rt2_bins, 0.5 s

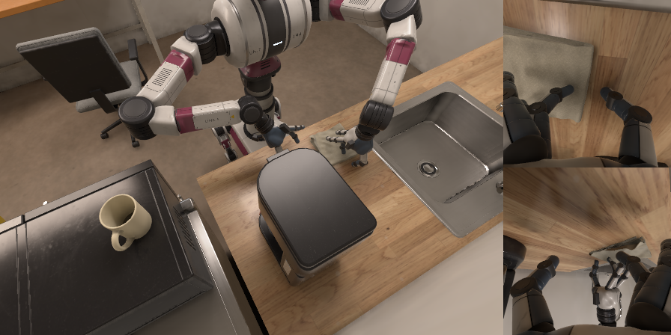R 491 -107 975, 44 48 -76, -74 67 0, 89, tips 0 -54 145, 23 102 129, 0 53 146, -23 100 131. L 587 74 933, -6 0 -100, 100 1 -6, 40, tips 0 30 145, 23 -102 129, 0 -28 147, -23 -99 132. Camera 886 -437 1723, -47 20 -86, 46 88 -5

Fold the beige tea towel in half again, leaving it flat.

0 128 128 128 128 128 128 74 128 128 128 128 128 128 128 128 128 128 128 128 127 131 175 129 123 128 125 128 138 128 128 128 128 128 118 128 128 129 129
